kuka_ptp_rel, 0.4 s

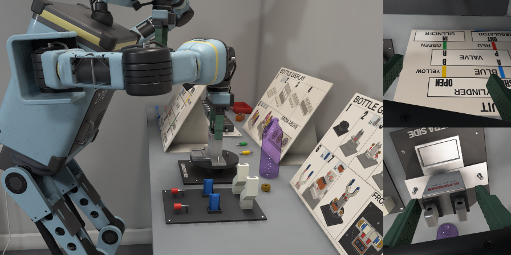R joints 120 38 -91 106 95 -91 56, 483 -158 128, 0 0 -100, -21 98 0, 72. L joints 148 32 -73 122 133 -101 99, 280 106 345, 0 0 -100, 0 100 0, 110. Torso joints 421. Base. Camera 486 -1154 425, -7 96 -28, 100 8 3

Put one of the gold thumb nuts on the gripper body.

R: PTP_REL {A1 4.12, A2 4.88, A3 5.04, A4 4.23, A5 2.49, A6 -2.01, A7 0.01}
L: PTP_REL {A1 0.02, A2 -0.08, A3 -0.01, A4 -0.04, A5 0.00, A6 0.01, A7 0.03}
